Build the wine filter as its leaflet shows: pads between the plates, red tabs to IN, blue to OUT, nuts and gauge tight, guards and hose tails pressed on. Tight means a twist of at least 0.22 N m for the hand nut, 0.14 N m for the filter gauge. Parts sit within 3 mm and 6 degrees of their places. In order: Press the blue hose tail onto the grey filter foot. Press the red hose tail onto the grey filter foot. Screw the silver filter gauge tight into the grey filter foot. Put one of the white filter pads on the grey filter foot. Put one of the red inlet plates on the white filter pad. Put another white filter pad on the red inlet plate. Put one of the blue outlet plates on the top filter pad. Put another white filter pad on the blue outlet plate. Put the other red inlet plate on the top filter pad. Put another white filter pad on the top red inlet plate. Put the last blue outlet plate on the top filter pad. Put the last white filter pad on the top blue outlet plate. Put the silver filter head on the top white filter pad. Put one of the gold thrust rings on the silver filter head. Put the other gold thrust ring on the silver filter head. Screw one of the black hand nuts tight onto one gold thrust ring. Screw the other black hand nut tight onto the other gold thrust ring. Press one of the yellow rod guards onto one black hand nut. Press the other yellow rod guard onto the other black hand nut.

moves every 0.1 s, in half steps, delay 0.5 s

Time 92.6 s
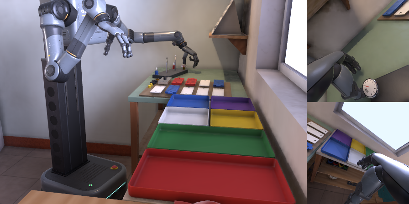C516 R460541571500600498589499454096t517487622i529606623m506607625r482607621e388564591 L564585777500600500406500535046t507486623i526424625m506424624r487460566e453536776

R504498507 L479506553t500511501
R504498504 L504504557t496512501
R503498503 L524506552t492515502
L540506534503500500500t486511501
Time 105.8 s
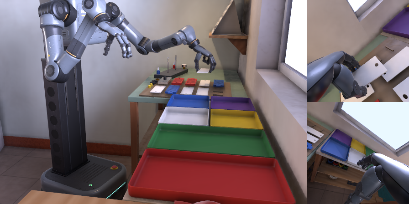C516 R459541570500600498589499453096t517487622i529606623m506607625r482607621e388564591 L566571662500600500404501528051t516487624i527420624m506419624r486457556e481549734

L465486602501506501500
L465486600500506503500
L462484600500506503500
L462484600501506501500
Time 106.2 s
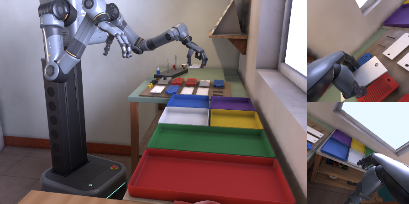C516 R459541570500600498589499453096t517487622i529606623m506607625r482607621e388564591 L558568684500600500405500532051t516487624i527420624m506419624r486457556e471549752

L464484601501506501500
L464486601501506501500
L462486600500506500500
L464488598500506500500
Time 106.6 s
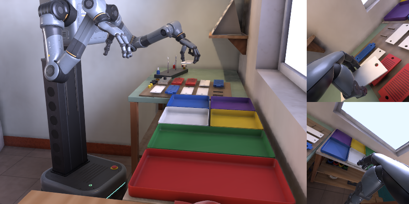C516 R459541570500600498589499453096t517487622i529606623m506607625r482607621e388564591 L550565705500600499407500537051t516487624i527420624m506419624r486457556e457546766

L467488595501506501500
L468488594
L470490590501504501500
L471496580501504501500
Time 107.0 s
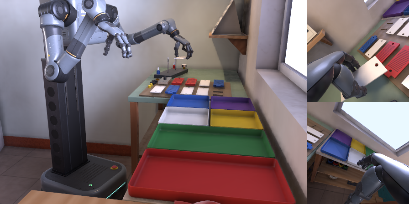C516 R459541570500600498589499453096t517487622i529606623m506607625r482607621e388564591 L541562726500600500409500541051t516487624i527420624m506419624r486457556e442543774

L473502567500504503500
L480508549
L488514531500502500500
L493516515
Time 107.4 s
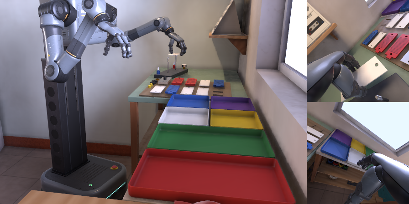C516 R459541570500600498589499453096t517487622i529606623m506607625r482607621e388564591 L534559747500600500411500545051t516487624i527420624m506419624r486457556e430541778

L497512506
L500508500
L499504499
L499502499
